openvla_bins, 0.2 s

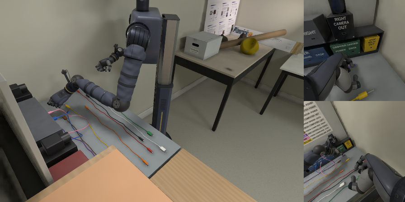R -350 -209 1309, 1 92 -40, -100 -2 -8, 13, tips 17 27 107, 17 67 108, 6 43 74, -10 40 66, -21 39 59. L -590 14 1133, -45 49 75, 62 -44 65, 14, tips 17 -27 107, 17 -68 108, 6 -44 74, -10 -40 66, -21 -39 60. Base. Camera 786, 6 -81 -59

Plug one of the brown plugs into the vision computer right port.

128 128 128 128 128 128 35 128 128 128 128 128 128 128 128 128 128 128 128 128 128 128 134 146 129 127 134 132 40 128 128 128 128 128 128 128 128 128 128 128 128 128 128 128 128 128 128
